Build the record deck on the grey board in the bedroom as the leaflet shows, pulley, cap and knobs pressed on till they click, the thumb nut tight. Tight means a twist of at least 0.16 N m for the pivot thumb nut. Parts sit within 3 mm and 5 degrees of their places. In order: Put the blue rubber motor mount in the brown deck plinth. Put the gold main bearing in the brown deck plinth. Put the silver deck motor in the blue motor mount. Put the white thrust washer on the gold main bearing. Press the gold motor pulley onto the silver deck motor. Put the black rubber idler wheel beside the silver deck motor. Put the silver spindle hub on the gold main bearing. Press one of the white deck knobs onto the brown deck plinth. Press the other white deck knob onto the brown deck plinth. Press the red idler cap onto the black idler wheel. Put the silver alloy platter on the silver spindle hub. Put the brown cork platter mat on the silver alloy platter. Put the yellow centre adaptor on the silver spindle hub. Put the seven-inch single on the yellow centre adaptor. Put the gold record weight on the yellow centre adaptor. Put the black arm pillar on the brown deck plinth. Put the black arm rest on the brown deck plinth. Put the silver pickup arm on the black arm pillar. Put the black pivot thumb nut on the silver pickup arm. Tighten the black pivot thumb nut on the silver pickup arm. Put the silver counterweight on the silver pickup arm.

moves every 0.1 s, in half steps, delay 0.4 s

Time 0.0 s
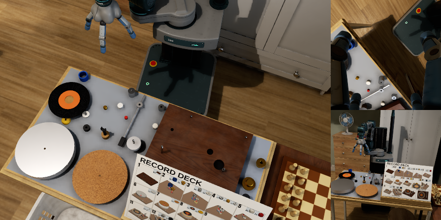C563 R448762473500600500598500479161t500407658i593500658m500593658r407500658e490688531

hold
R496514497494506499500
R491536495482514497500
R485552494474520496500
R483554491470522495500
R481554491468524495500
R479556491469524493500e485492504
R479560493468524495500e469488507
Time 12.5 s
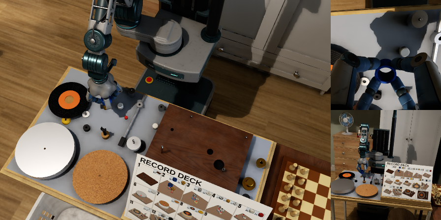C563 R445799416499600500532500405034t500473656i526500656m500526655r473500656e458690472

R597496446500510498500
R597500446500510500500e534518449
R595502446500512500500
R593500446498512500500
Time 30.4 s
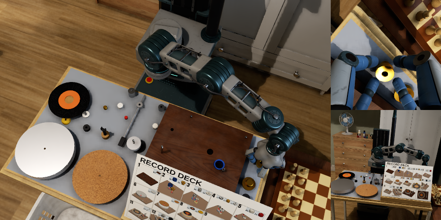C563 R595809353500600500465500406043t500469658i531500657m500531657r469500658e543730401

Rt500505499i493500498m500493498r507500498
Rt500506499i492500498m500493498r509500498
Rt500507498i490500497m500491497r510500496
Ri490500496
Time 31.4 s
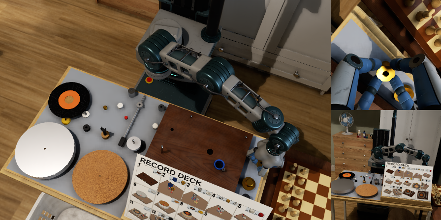C563 R595809353500600500465500406029t500476657i524500657m500524657r476500657e543730401

R403454515t500508496i487500494m500488494r513500494e415458525
R400466517t500509496i486500493m500487494r514500494e417462526
R400476521
R399476523
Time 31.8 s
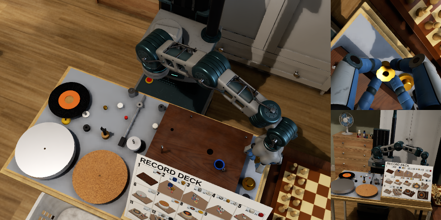C563 R589800355500600500465500406029t500476657i524500657m500524657r476500657e538725402

R402478521
R412484519
R429502517
R443518513
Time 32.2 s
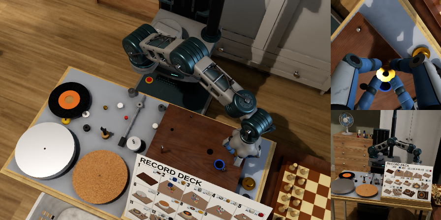C563 R571794358501600499465500406028t500476656i523500657m500523656r476500657e521715409

R462526510
R476528508
R487520504
R492512501
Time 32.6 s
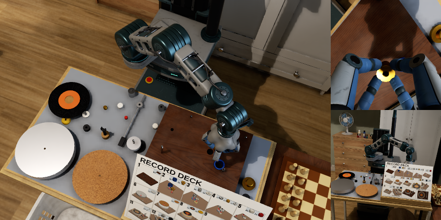C563 R551792363501600499465500406028t500476656i523500657m500523656r476500657e507708416

hold
hold
hold
hold
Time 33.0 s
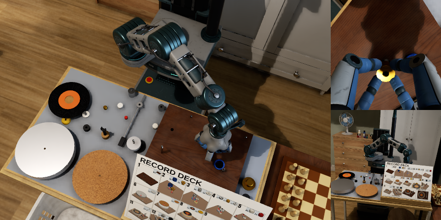C563 R546797364500600500465500406028t500476656i523500657m500523656r476500657e503708417

R502502498
R502506498
R500508498
R500508498
R500508498
R500508500
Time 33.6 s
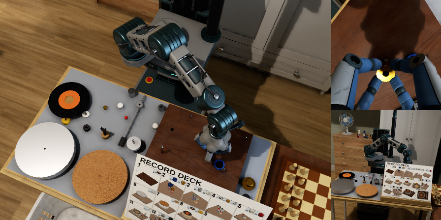C563 R546798364500600500465500406028t500476656i523500657m500523656r476500657e504708417

R500508500
R500510500
R500508500e498510502
R500508502
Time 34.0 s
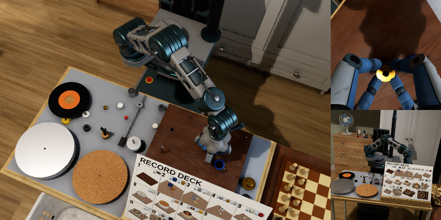C563 R546800363500600500465500406028t500476656i523500657m500523656r476500657e504709416

R502508502
R502506500t500504498i493500497m500493497r507500497
Rt500499500i501500500m500499500r501500500
R500500500t500498500i502500500m500502500r498500500
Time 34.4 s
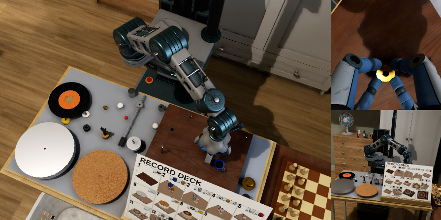C563 R546802363500600500465500406028t500476656i523500657m500523656r476500657e504710416

Rt500496500i504500500m500504500r496500500
Rt500494500i506500500m500507500r493500500
Ri506500500m500507500r493500500
Rr495500500
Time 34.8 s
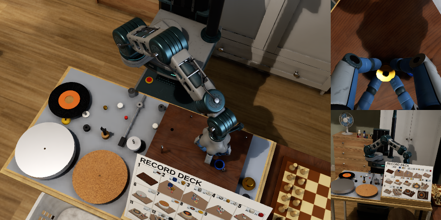C563 R546803363500600500465500406031t500475657i525500657m500524657r475500657e504711416

hold
hold
Rt500499501i501500501m500500501
hold
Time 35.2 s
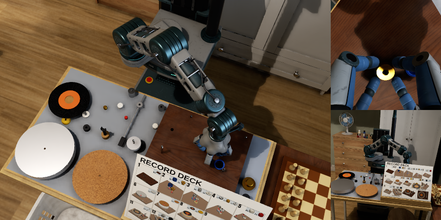C563 R546803363500600500465500406043t500469657i530500657m500531657r469500657e505711416

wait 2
R497472504t500503499i496500499m500496499r503500499
R492446511t500508497i489500496m500489496r510500497
R465444531t500503499i495500498m500495498r503500499
R435460551t500506498i490500496m500490496r510500497
R419476564t500497502i505500502m500505502r496500502
R418490570
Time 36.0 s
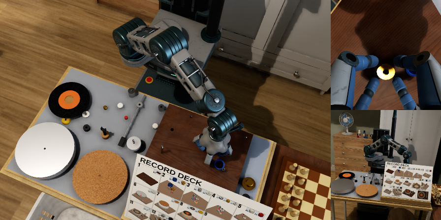C563 R546801364500600500465500406045t500468658i532500658m500532658r468500657e504710416

R420500575
R419504577
R417504576t500499500
R416504574
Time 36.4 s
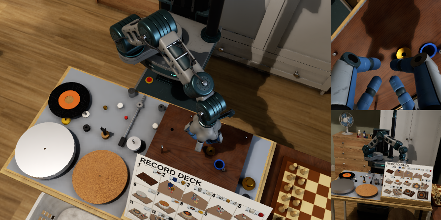C563 R535792373501600499465500406031t500474656i524500655m500523655r475500655e494701427

R414502572
R412500571e455482578
R412498571
R412498571
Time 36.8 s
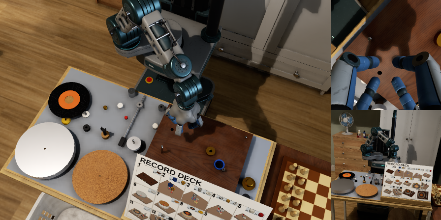C563 R518792389501600499465499406041t500470658i530500657m500530657r470500657e482694443

R414498570
R416500570
R420500571
R423502565
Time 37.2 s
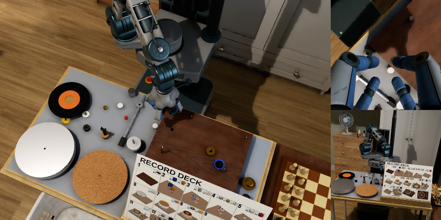C563 R499793405501600499465499406042t500470658i530500657m500530657r470500657e472689460

R433504556
R444508546
R461516532
R475522520
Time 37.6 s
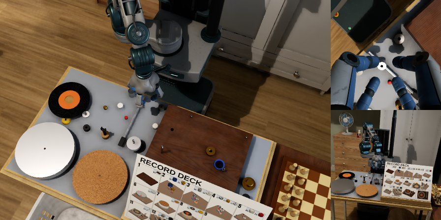C563 R481793420501600499465500406042t500469658i530500657m500530657r470500657e466686477

R486520514
R493512509
hold
hold
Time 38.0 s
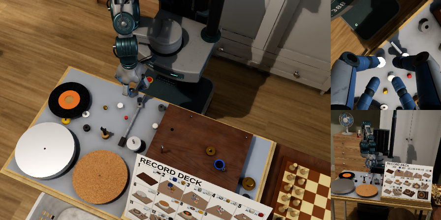C563 R470794429501600500465500406042t500469658i530500657m500530657r470500657e464685487

hold
R500514498
R502530498e508506477
R500538500e510510473
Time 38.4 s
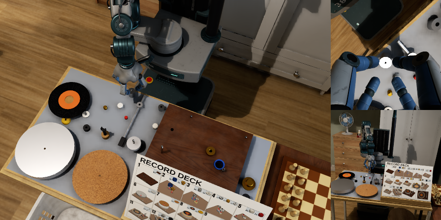C563 R467797432500600500465500406042t500469658i530500657m500530657r470500657e464685487

R500536502e508510475
R500532502
R500528502
R500516502
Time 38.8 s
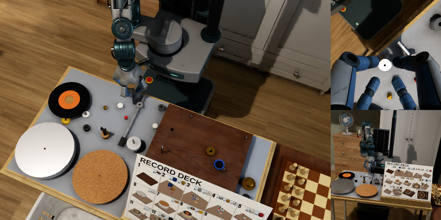C563 R467802432500600500465500406042t500469658i530500657m500530657r470500657e464686484

R500506500
hold
Rt500506500i494500500m500495500r506500500
Ri496500500m500496500r504500500
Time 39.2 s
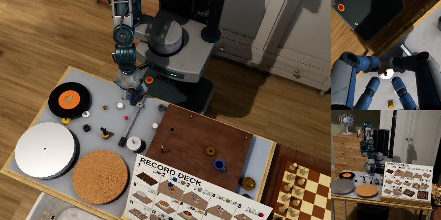C563 R467808432500600500465500406042t500469658i530500657m500530657r470500657e465687479

Rt500504498i494500498m500494498r506500498
Rt500504500i496500500m500496500r504500500
Rt500505500i496500500m500496500r504500500
Rt500503501
Rt500498500i496500500m500496500r504500500
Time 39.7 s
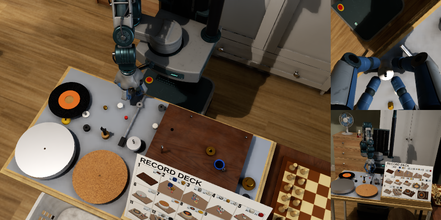C563 R467808432500600500465500406035t500474658i527500657m500527657r473500657e465688478

Rt500503499i497500499m500497499r503500499
Rt500507497i492500496m500492496r508500496
Rt500511495i486500493m500487493r514500493
Ri485500493m500486493r515500493
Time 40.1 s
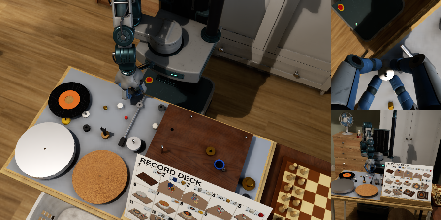C563 R467808432500600500465500406028t500477658i524500658m500523657r477500658e465688478

Rt500510496
hold
hold
R503476494
R506454485
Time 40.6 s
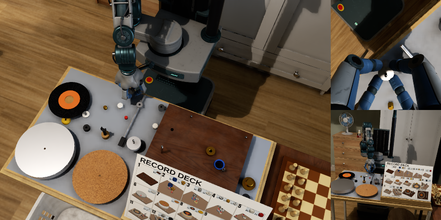C563 R467808432500600500465500406025t500478657i522500657m500522657r478500657e465688478

R521450455
R536462425
R545478408502498500500
R549488406
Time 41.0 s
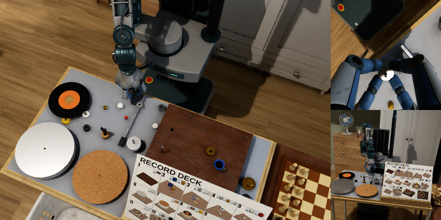C563 R468807432500600500465500406025t500478657i522500657m500522657r478500657e465687479

R556490414500498500500
R565486419498496500500
R573484422498496500500
R579484423
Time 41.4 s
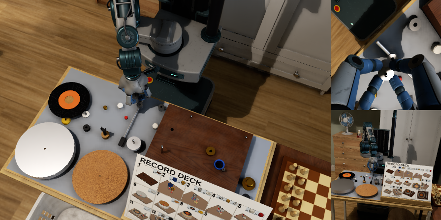C563 R474798418500600500466500406025t500478657i522500657m500522657r478500657e466687473

R584488428498498500500e536522439
R589490435498496500500i487501494r513501494
R588488441i487501494r513501494
R589486437500496500500i487501494r513501494
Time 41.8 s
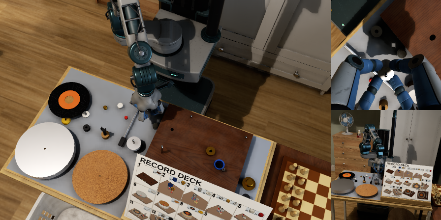C563 R487796400500600501468501405025t500478657i522500657m500522657r478500657e470690457

R587488435i486501494r513501494
R587488435498498500500i487501494r513501494
R585488434498496500500i487502494r513502494
R585486434i487502494r513502494
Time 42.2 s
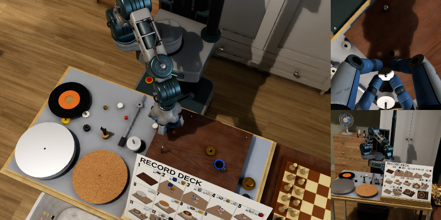C563 R506793386500600500470500405025t500478657i522500657m500522657r478500657e478695444

R587486435i487502494r513502494e555534436
R586486439498496498500i487502494r513502494e558536438
R582488444i487502494r513502494e558536442
R575492449i487502494r513502494
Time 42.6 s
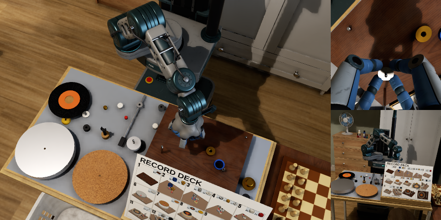C563 R524791372500600501472500404025t500478657i522500657m500522657r478500657e489700429

R561510459498498500500i487502494r513502494
R545526469i487502494r513502494
R528532478i487502494r513502494
R515530484i487502494r513502494
